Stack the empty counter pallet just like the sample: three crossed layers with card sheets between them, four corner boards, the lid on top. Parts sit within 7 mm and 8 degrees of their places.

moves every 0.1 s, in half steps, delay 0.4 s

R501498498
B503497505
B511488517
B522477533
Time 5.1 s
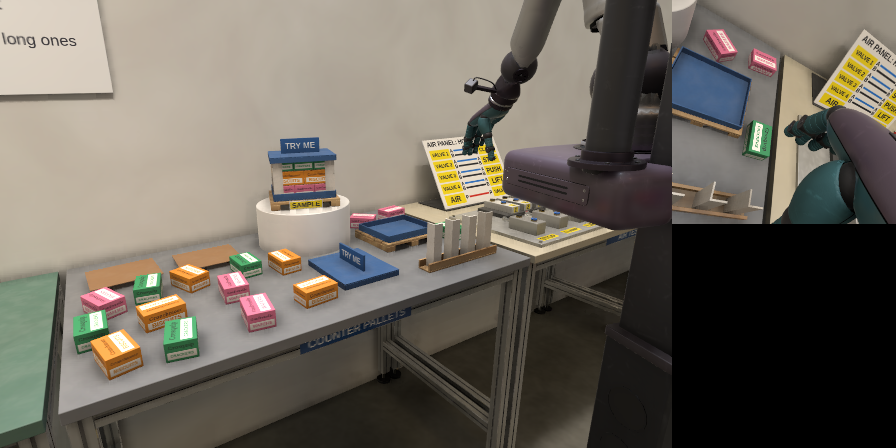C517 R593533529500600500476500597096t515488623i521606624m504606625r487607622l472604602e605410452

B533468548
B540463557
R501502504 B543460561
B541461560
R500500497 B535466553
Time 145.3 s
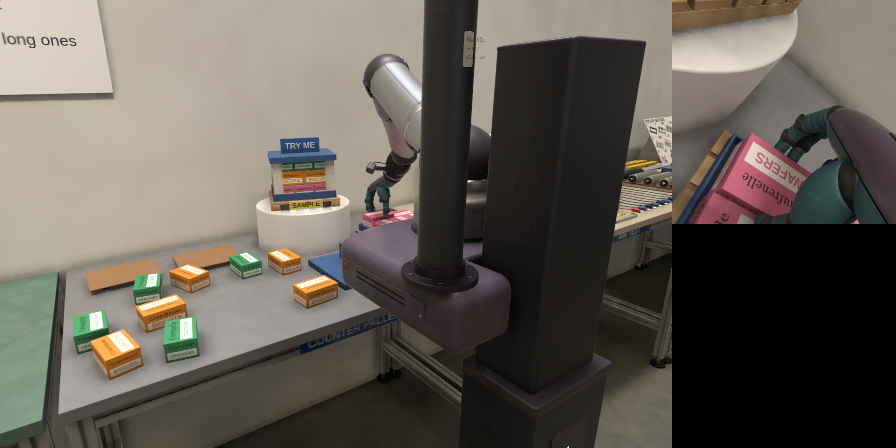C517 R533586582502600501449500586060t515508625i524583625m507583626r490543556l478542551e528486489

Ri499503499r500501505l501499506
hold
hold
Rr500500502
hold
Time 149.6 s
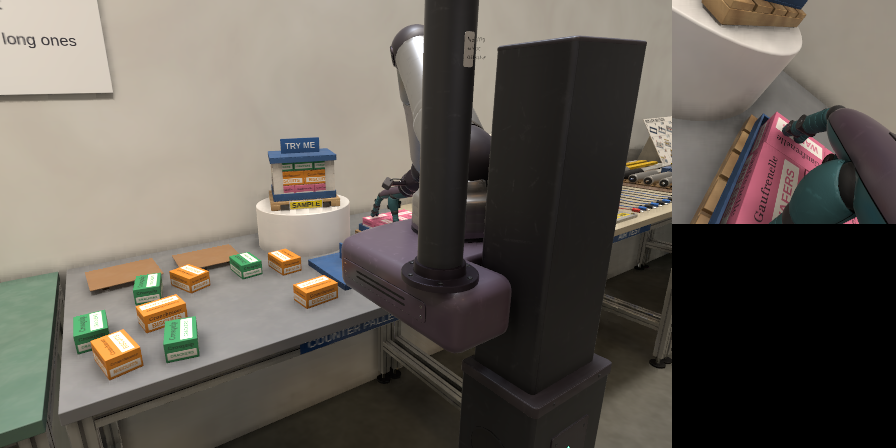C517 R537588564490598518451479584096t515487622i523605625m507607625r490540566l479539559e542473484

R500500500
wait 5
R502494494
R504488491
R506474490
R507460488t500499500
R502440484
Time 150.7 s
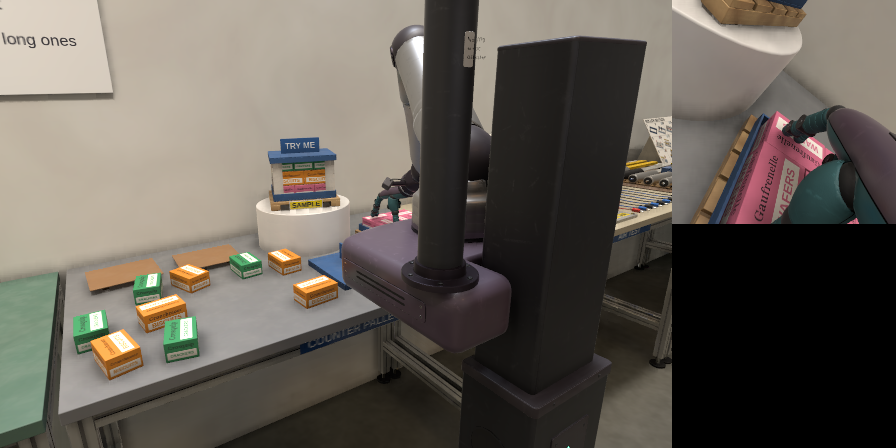C517 R537588565489598518451479584096t515488623i523605625m507607625r490540566l479539559e542473484

R495426474
R475432449
R455450424498500499500
R437472406496500499500
R427488397494500498500
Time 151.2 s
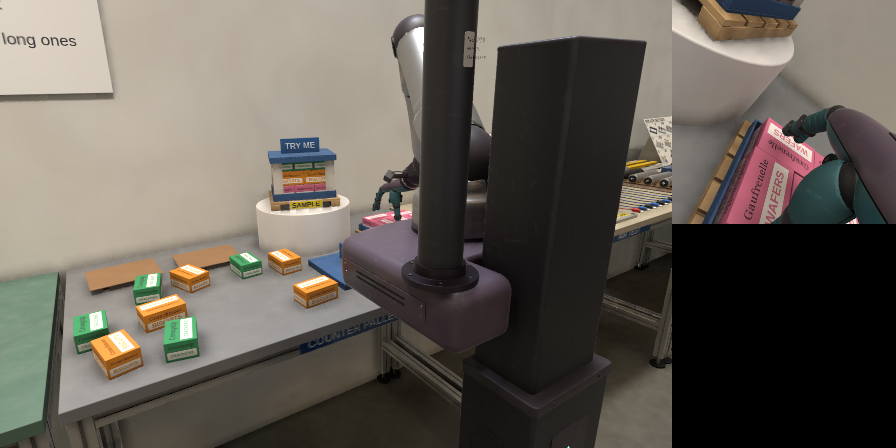C517 R537578562489598518451479584096t515487623i523605625m507607625r490540566l479539559e542466479

R424496394494500498500
R422500393493500497500
R421502395493498495500
R420504399493498495500
R413502405493500495500
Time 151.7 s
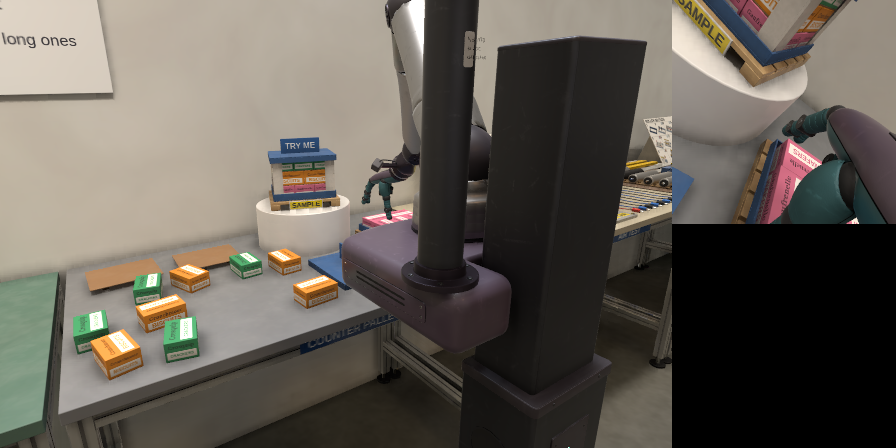C517 R525574545490598516451481585096t515487623i523605625m507607625r490540566l479539559e536455468

R406502413493500497500
R398498422491500496500
R393498433491500496500
R389498443491500494500
R387500448493500495500
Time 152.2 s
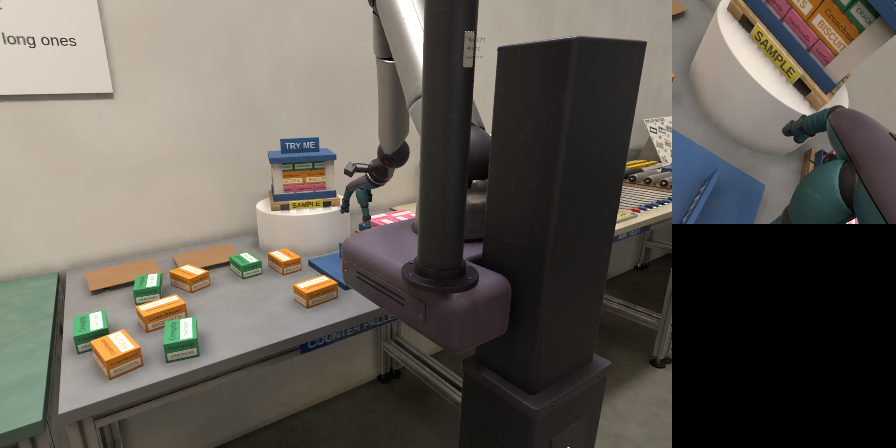C517 R508574526493599512450486585096t515487623i523605625m507607625r490540566l479539559e526449457

R384500456493500495500
R381498463493500497500
R377496468493500497500
R377494472493500497500
R377496479
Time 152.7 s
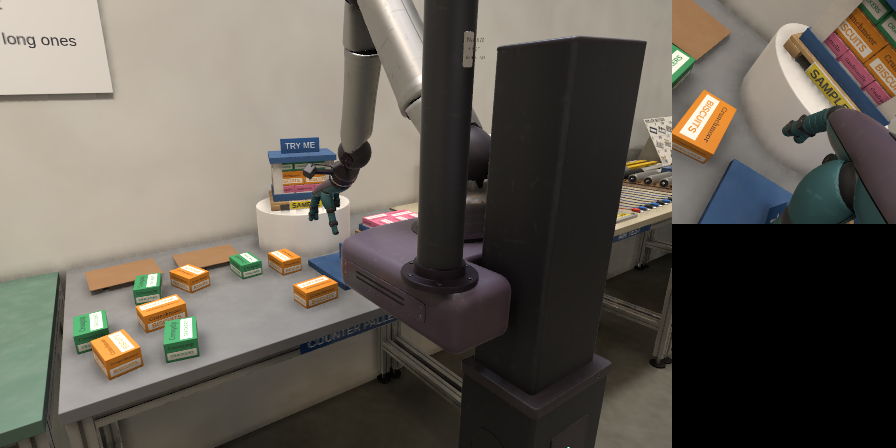C517 R486574514496600507450493586096t515487623i523605625m507607625r490540566l479539559e514448447

R376498487494500498500
R374504501
R376506515496500499500
R379508529
R381510539
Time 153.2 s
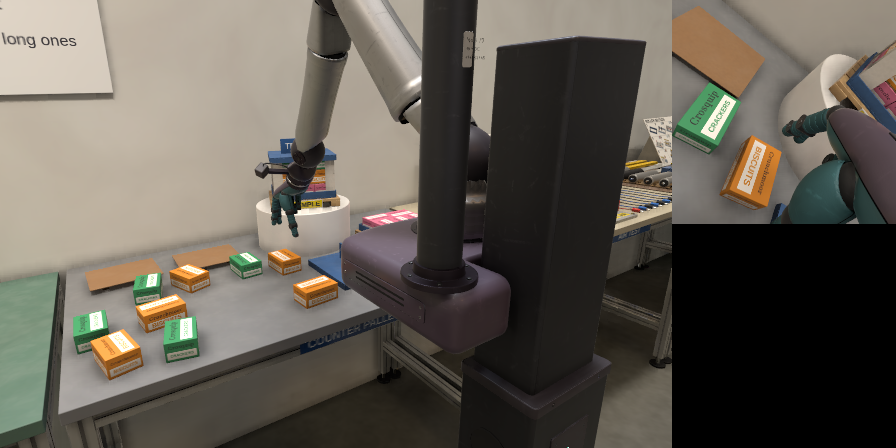C517 R458574510499600501450498586096t515487623i523605625m507607625r490540566l479539559e502451441

R384512548
R390514555e459572548
R393512563
R395512568
R396508571
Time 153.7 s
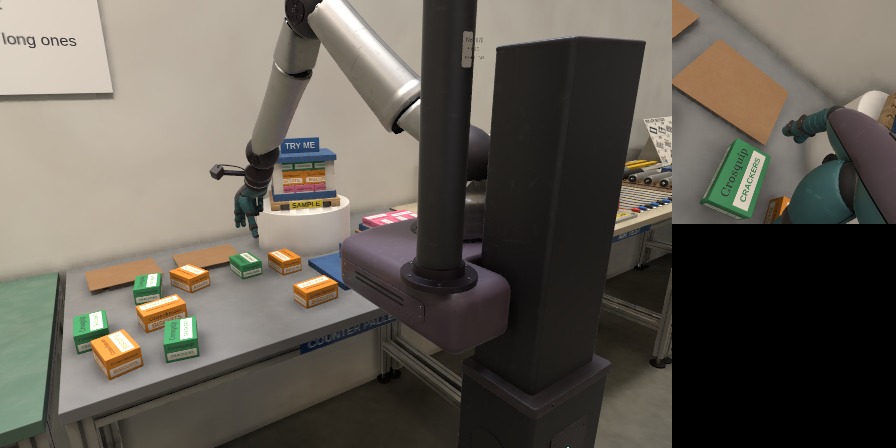C517 R436576516500600500450500586096t515487623i523605625m507607625r490540566l479539559e491461444

R399510569
R407520566
R418534560
R441552545
R463564528
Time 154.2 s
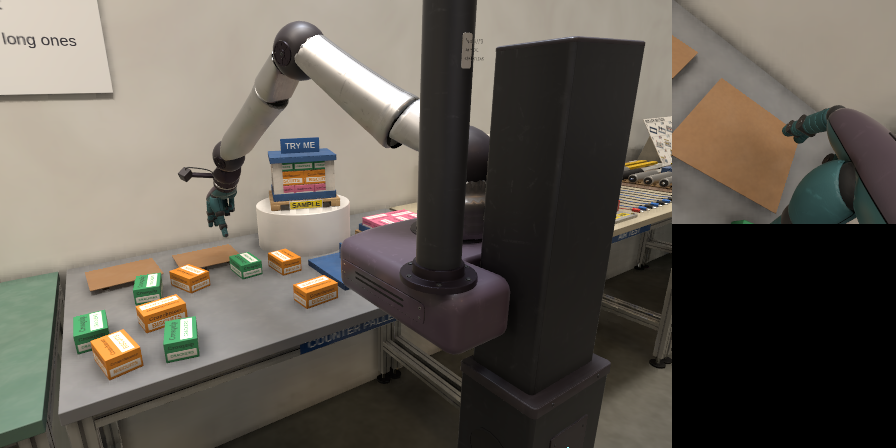C517 R414579529500600500450500586096t515487623i523605625m507607625r490540566l479539559e484479456

R482564512
R493554506
R499540502
R502528501
R504516500500500500500
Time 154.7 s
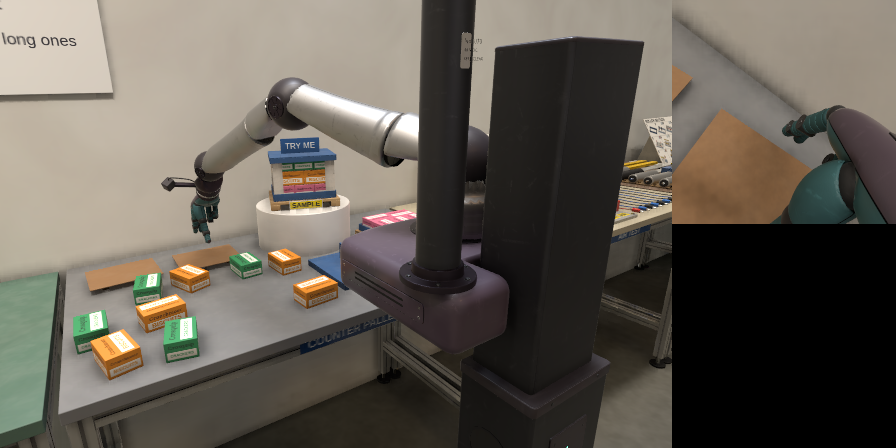C517 R401590538500600500450500586096t515487623i523605625m507607625r490540566l479539559e480500463

hold
hold
hold
hold
hold
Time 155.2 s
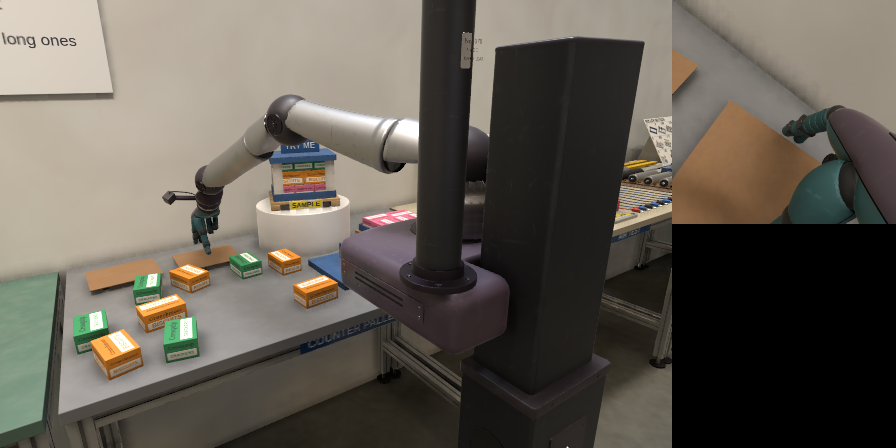C517 R401595539500600500450500586096t515487623i523605625m507607625r490540566l479539559e479505463

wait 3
Ri500502499
Rt500494498i500509496m499504498r500499504l500500501
Rt498486493i499518490m499511494r498509529l500500515
Rt500481488i498523485m498519487r495544547l496520540
Rt502483487i498517487m498518486r496581534l492562539
Rt500490490i499510490r498578507l488582508
Rt501495495m499506495r502541493l494560486
Rt497498498i500502497r502515493l500525484
Rt500499499i500500499r501507496l502508492
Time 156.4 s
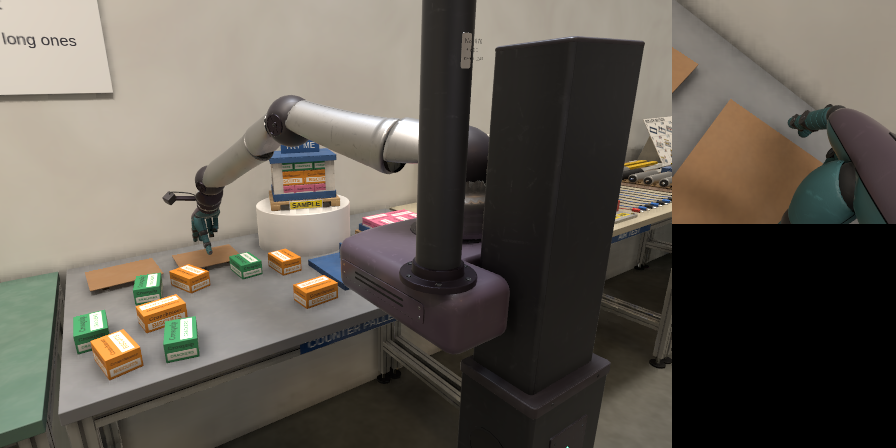C517 R401595539500600500450500586096t515471614i522624615m505622616r486565609l477547592e479505464

Rm500499502r498498502
Rr498498502
Rr498498502
Rm500499502r500498502
Rm500498502r500498502
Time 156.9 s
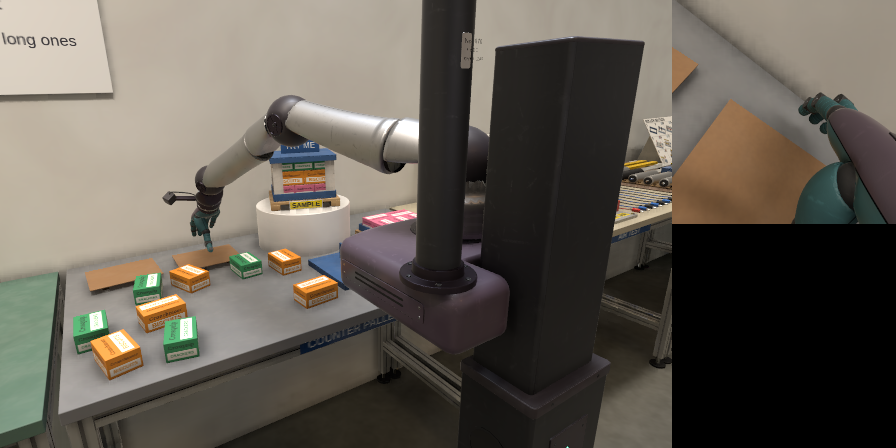C517 R401595539500600500450500586096t515464607i521630607m504630608r487629606l470623586e479505464

hold
Rm500498502r500498502
Rm500498502
Rm500498502r500498502
Rm500498502r500498502
Rm500498502
Rm500498502r500498502
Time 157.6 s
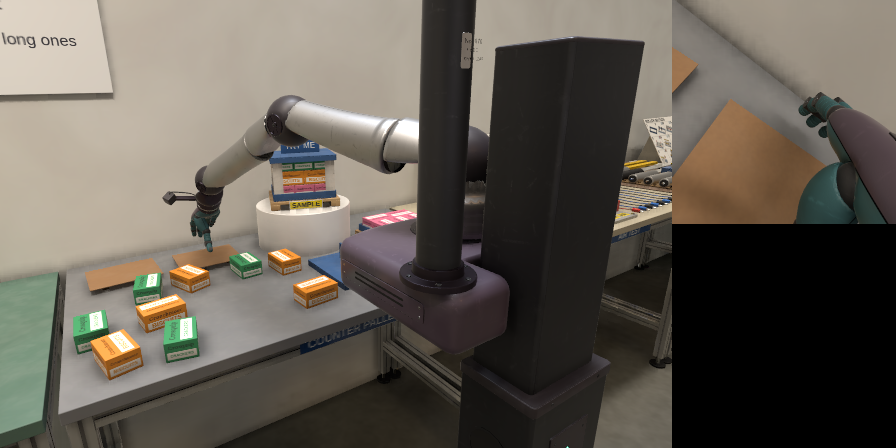C517 R401595539500600500450500586096t515464606i521630607m504626614r485622612l470624585e479505464

Rm500498502
Rm500498502r500500501
R504498500m500506492r502510491l499502498
R504502501500498500500m500506492
R504506501500496500500m500506493
R504512501r501503497l500501499
R504514501500494500500
R504516501500494500500
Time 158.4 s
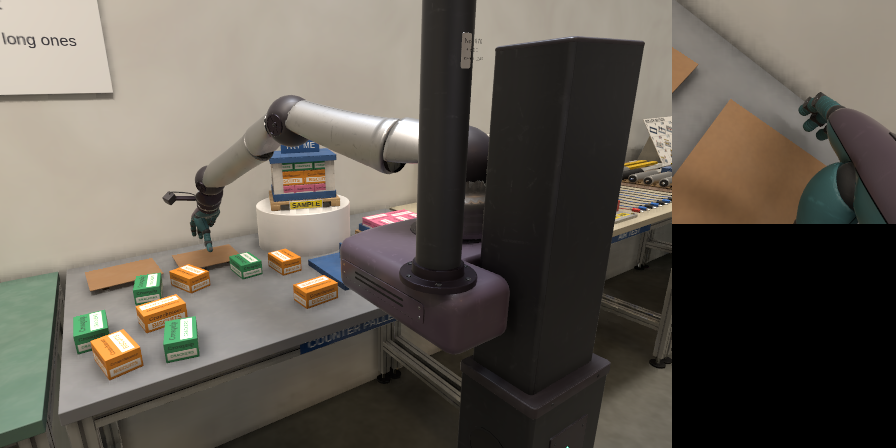C517 R401595539500600500450500586096t515464606i521630607m504626613r486626610l470624585e479505464

R502516501500492500500
R502518501500492500500
R502518501502492501500
R502516501502492501500
R504514500500492500500
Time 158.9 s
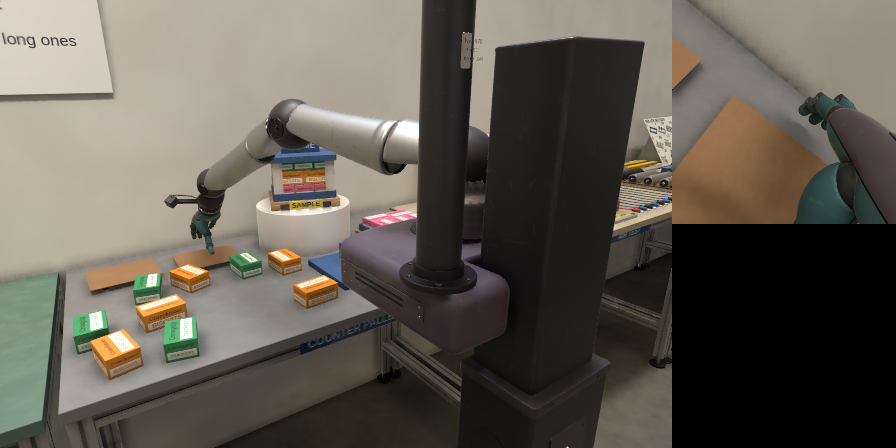C517 R402598539500600500447500585096t515464606i521630607m504630609r488631605l469625583e480508465

R504514500500494500500
R504514500499494502500
hold
hold
R503500499500500500500
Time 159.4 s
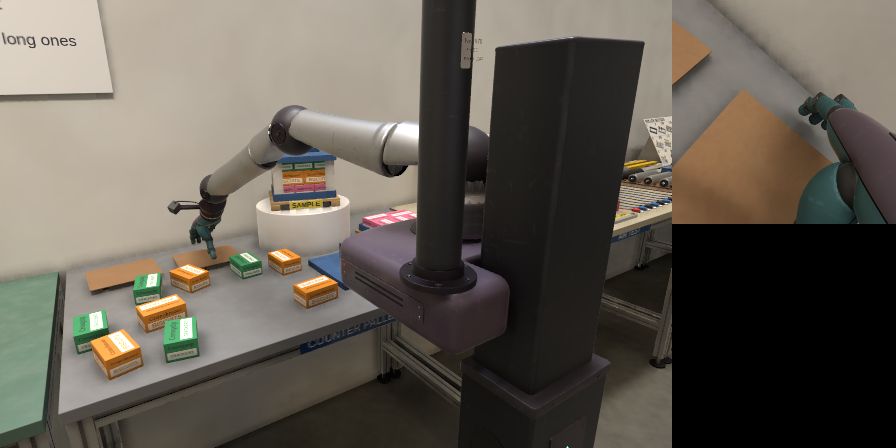C517 R401602540500600500442500581096t515464606i521630607m504630609r488631605l469625583e480511467

hold
hold
hold
R504500500500508500500
R504506500500516500500
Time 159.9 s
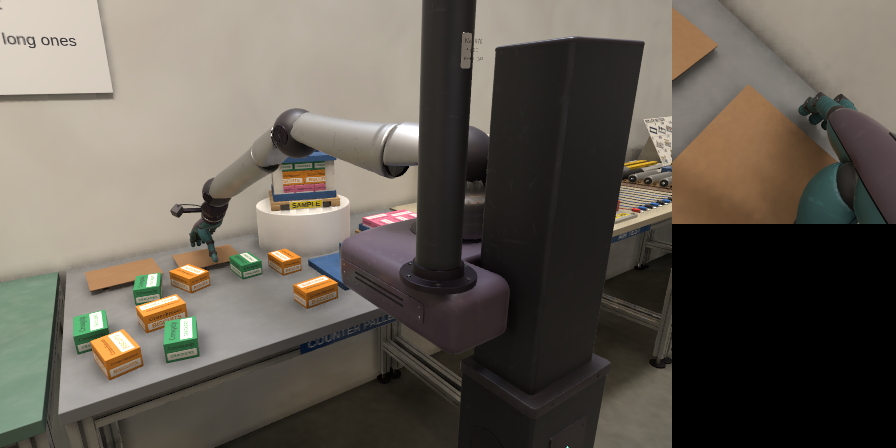C517 R402604540500600500440500580096t515464606i521630607m504630609r488631605l469625583e481512467

R505510498500520500500
R505512498500516500500
R505514498
R504512500
R504508500
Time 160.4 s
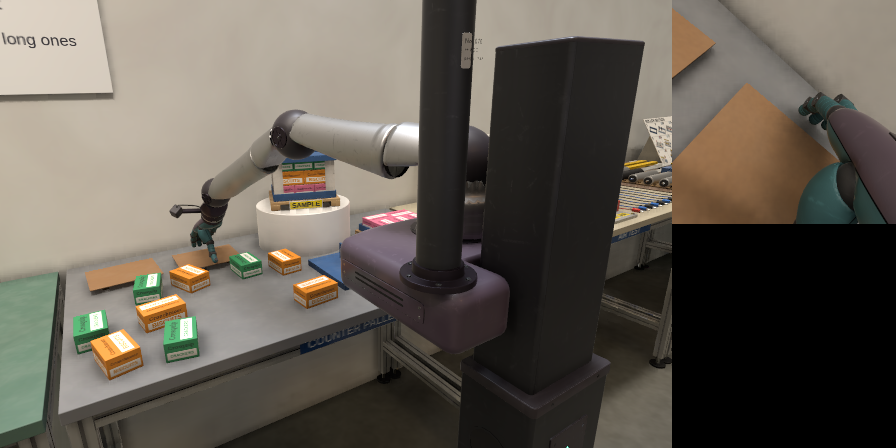C517 R402604540500600500444500583096t515464606i521630607m504630609r488631605l469625583e479513466

hold
R503500499
hold
hold
hold
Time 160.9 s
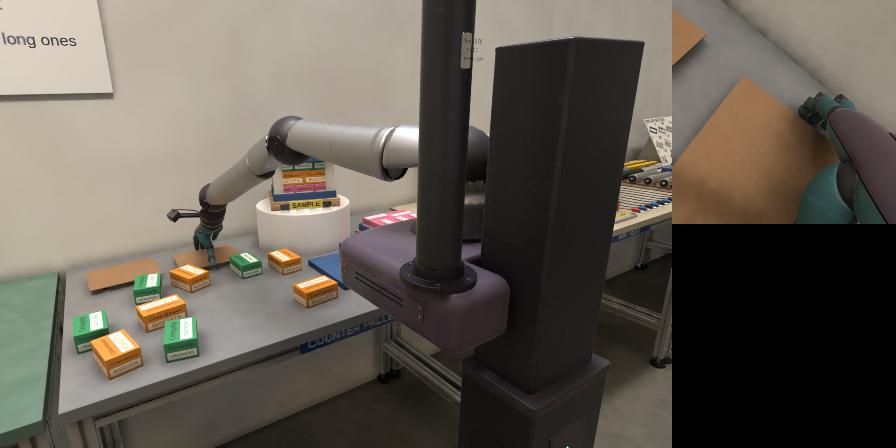C517 R402607540500600500449500586096t515464606i521630607m504630609r488631605l469625583e478515465

Rt500504504i500495504m500495504r500495504l501496505
Rt500505505
Ri500496504m500495504r500495504l502495505
Rt500499498i500501499m500496504r500496504l502495505
Rm500496504r500496504l501496504
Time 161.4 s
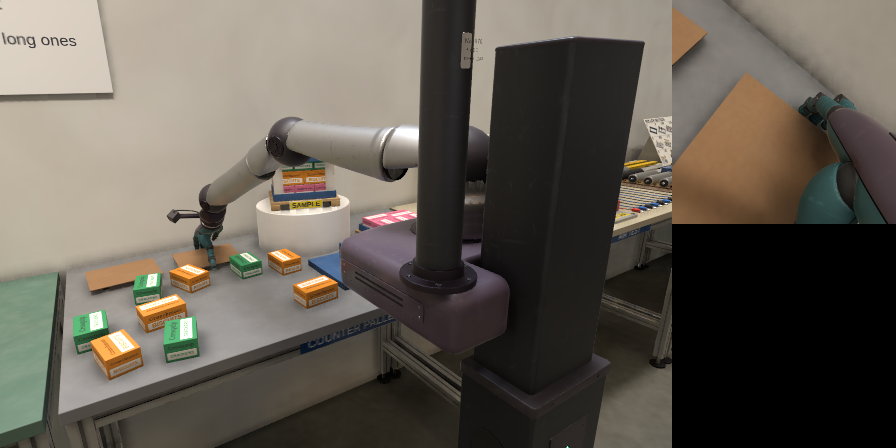C517 R402607540500600500449500586096t515463606i521629607m504630609r488630605l469625584e478516465

Rm500495504r499500500
Rm500494504r500501499l500497503
Ri500501500m500494504l500496504
Rm500493504r500501499l500496504
Rm500492504l500495504
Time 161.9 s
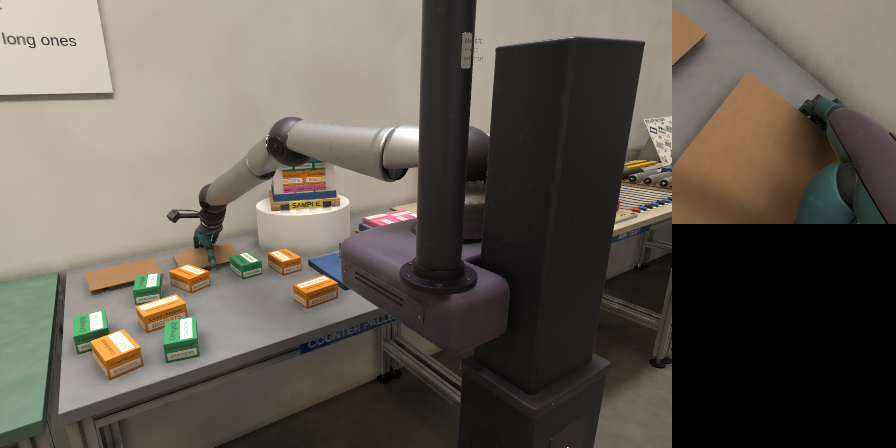C517 R402607540500600500449500586096t515464607i521627609m504623615r488623611l472617592e478515465

Rm500492504l500495504
Rm500491504l500496503
Rm500491504l500496503
Rm500491504l500493504
Rm500491504
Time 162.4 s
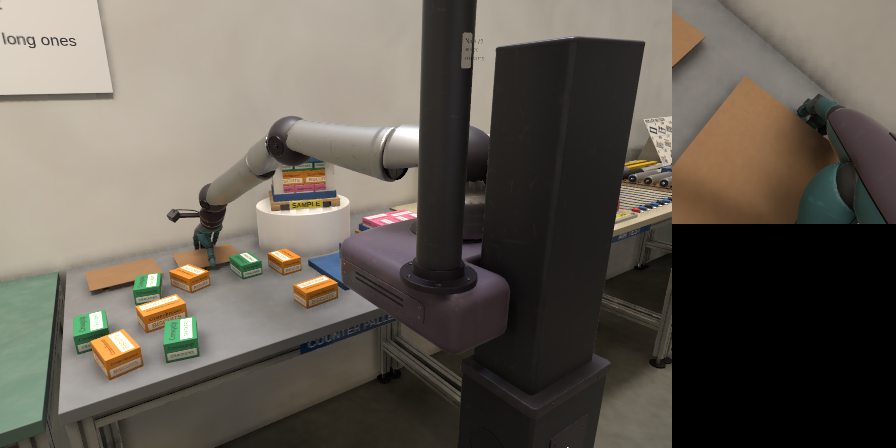C517 R402606540500600501449499586096t515464606i521629609m504621618r487625609l472611598e478515465

Rm500490504
Rt500502502i500497502m500494501l500510493
Rt500505504i500495503m501493501r500499500
Rt500504503
Rt500504502l500502499
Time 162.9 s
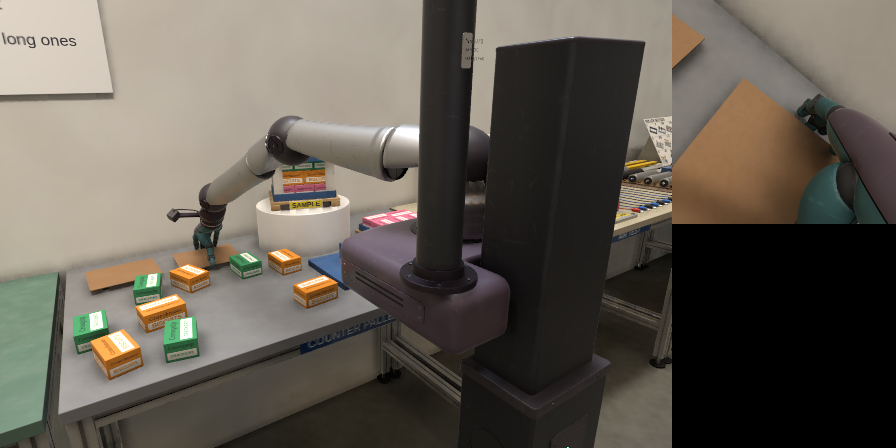C517 R402606540499600501449498586096t515464606i521629609m503619620r487625609l472602603e478515465

Rt500503502r500501500
hold
hold
Rm500493503r500499500
Ri500499501
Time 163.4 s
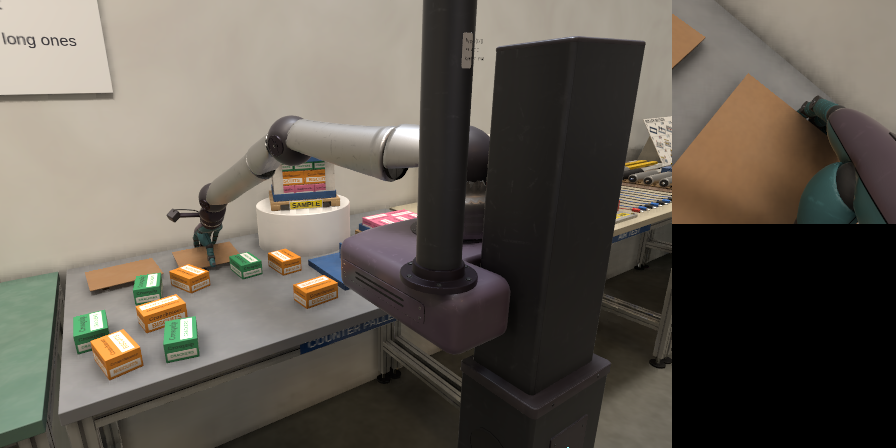C517 R402606540500600501449499586096t515467608i521624611m504618619r487624609l471613596e478515465

Rt500501500i500499500m500497501
Rt500500499i500500499m500500499r500501500
Rt500499499i500503498m500502498r500504498l500502498
Ri500504497m500504497r500506496l500504496
Rm500504497r500505496
hold
Rm500502499
hold
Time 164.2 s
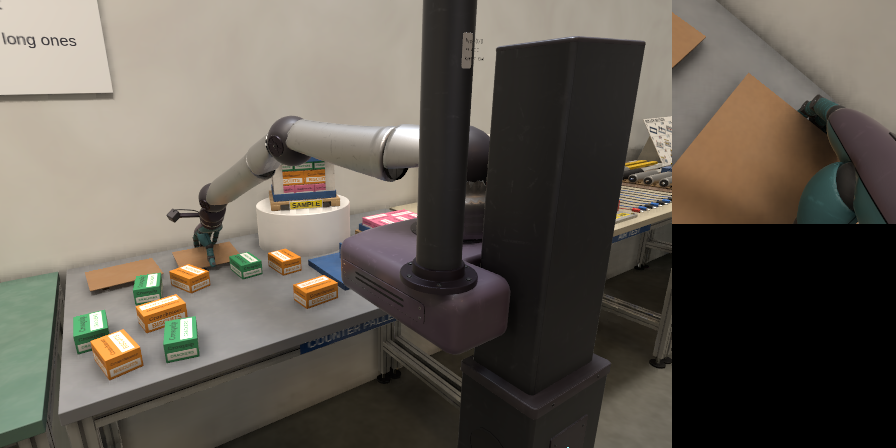C517 R402607540500600501449499586096t515466607i521626610m504620618r487627608l472612597e478515465

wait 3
Rm500500501
Rt500501501
hold
hold
Rm500499500
hold
hold
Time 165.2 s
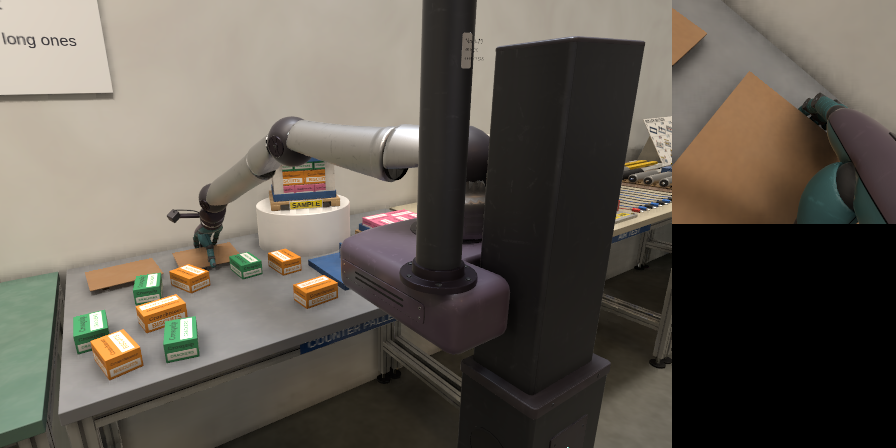C517 R402607540500600500449500586096t516466607i521628608m504624615r487631605l472613596e478515465

hold
Rm500498501
hold
hold
hold
hold
hold
hold
Rm501498501
hold
Rm500497501
hold
hold
Rm500498501
hold
hold
hold
hold
hold
hold
hold
Rt500501501
hold
hold
hold
hold
Rt500501500m500499501
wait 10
Rt500501501
hold
hold
hold
R504500500501502503500m500499500
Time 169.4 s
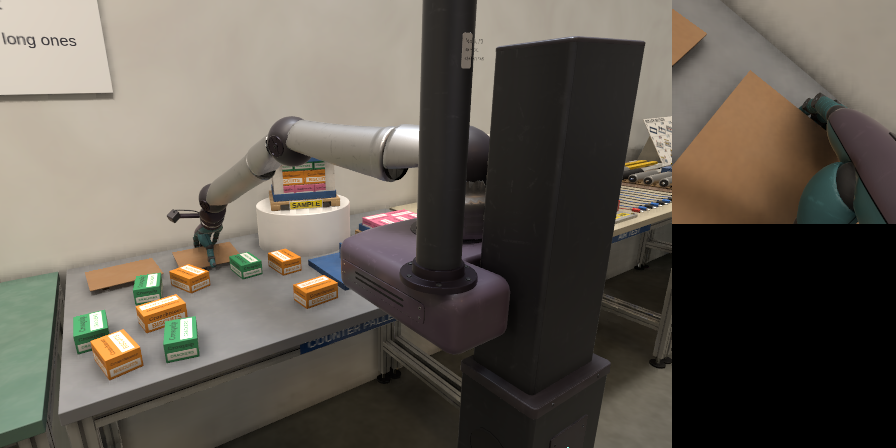C517 R402607540500600500449500586096t516466608i521628608m504623616r487631605l472615594e478515465

R504498500505504504500
R504498501507504505500
R502496501507504505500t500501501m500501500
R502498501l499502498
hold
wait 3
